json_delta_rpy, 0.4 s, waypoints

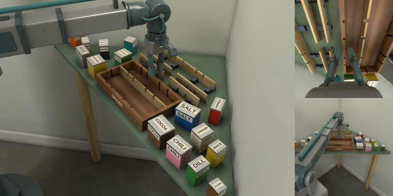R 691 312 88, 1 -1 -100, -72 -70 0, 24. Camera 782 -543 711, -11 74 -66, 99 14 0

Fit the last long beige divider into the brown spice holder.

{"arm": {"position": {"x": 119.2, "y": 115.3, "z": -8.5}, "rotation": {"roll": 0.4, "pitch": 0.2, "yaw": 0.0}}}
